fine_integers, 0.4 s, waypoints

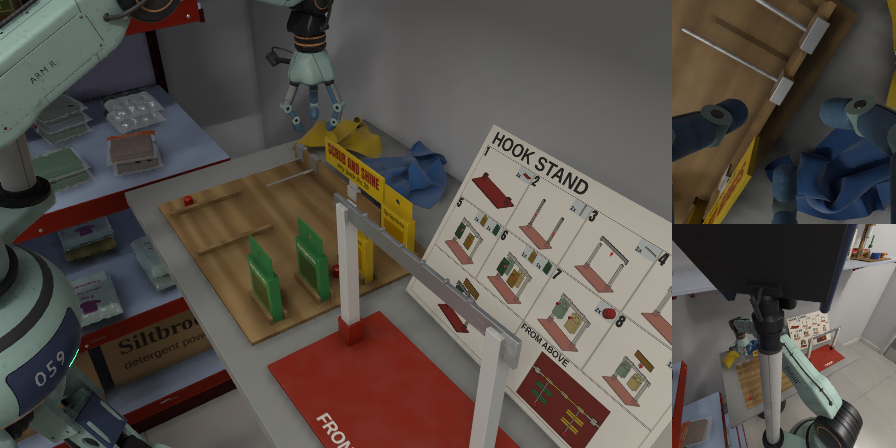R 296 590 144, -2 0 -100, 70 71 -1, 54, tips 0 -35 146, 31 17 146, -30 18 146. Base. Camera 641 -471 672, -23 78 -58, 97 25 -4
29570,59017,14393,-11851,-28923,143,5399,0,-3488,14626,3052,1737,14649,-3002,1797,14622,0,0,0

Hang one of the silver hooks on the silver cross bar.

29656,58969,5965,-11737,-29107,79,5375,0,-3553,14618,2998,1801,14648,-3046,1865,14618,-8,1,0
